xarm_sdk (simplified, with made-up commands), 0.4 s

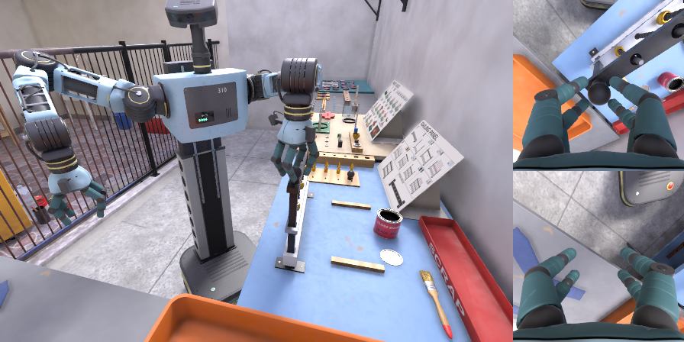R 272 -459 222, 0 1 -100, 18 98 0, 59, tips 19 -38 131, 19 37 131, -19 37 131, -19 -37 131. L 558 16 327, 0 0 -100, -10 100 0, 28, tips 19 23 131, 19 -22 131, -19 -22 131, -19 22 131. Base. Camera 970 -341 618, -76 45 -47, 53 85 -3
right.set_servo_cartesian([271.8, -459.2, 221.6, 179.7, -0.1, 169.6])
right.set_gripper_position(449)
right.move_thumb(18.6, -37.8, 131.4)
right.move_index(18.6, 37.4, 131.3)
right.move_middle(-18.6, 37.4, 131.3)
right.move_ring(-18.6, -37.5, 131.3)
left.set_servo_cartesian([557.6, 16.3, 327.5, 179.9, -0.1, -174.5])
left.set_gripper_position(213)
left.move_thumb(19.0, 22.5, 131.3)
left.move_index(18.6, -21.8, 131.4)
left.move_middle(-18.6, -21.6, 131.2)
left.move_ring(-18.6, 22.4, 131.1)
base.move(0.0, 0.0, 0.0)

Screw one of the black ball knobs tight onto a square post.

right.set_servo_cartesian([271.8, -459.1, 221.6, 179.8, -0.1, 169.6])
right.set_gripper_position(451)
right.move_thumb(18.6, -38.0, 131.4)
right.move_index(18.6, 37.8, 131.3)
right.move_middle(-18.6, 37.8, 131.3)
right.move_ring(-18.6, -37.8, 131.3)
left.set_servo_cartesian([557.4, 16.4, 327.4, 180.0, -0.1, -174.6])
left.set_gripper_position(101)
left.move_thumb(19.0, 14.3, 131.4)
left.move_index(18.6, -14.0, 131.4)
left.move_middle(-18.6, -14.8, 131.2)
left.move_ring(-18.6, 15.4, 131.1)
base.move(0.0, 0.1, 0.0)
